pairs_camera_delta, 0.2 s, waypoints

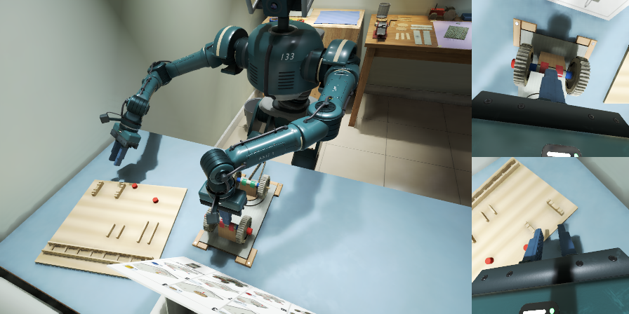R -424 11 930, -44 88 16, -70 -45 55, 27. L -24 170 721, 8 72 69, -91 -22 34, 0. Base. Camera 712, -9 -72 -69

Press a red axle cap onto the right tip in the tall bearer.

R: position x=+0 y=+0 z=+0 rotation rx=+0.1 ry=+0.6 rz=-0.1 | L: position x=-1 y=+1 z=+2 rotation rx=+0.0 ry=-0.1 rz=+0.0 | base forward=+0 left=+0 turn_left=+0.0
